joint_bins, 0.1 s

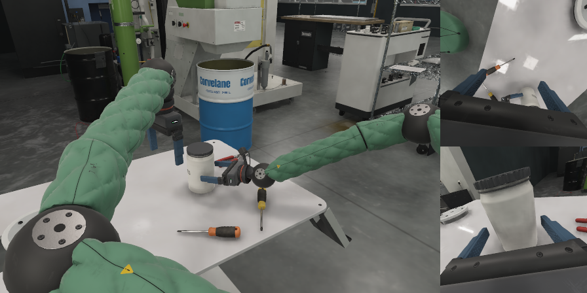R joints 97 23 -123 77 -33 -26 -37, 1087 3 86, 84 52 -14, 53 -85 -1, 110. L joints 106 36 -93 75 101 -99 -40, 928 240 304, 0 0 -100, 98 17 0, 110. Torso joints 609. Camera 220 523 695, 75 -49 -45, -55 -83 -2

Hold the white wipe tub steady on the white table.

126 125 130 122 126 131 129 255 128 128 128 128 128 128 128 255 128
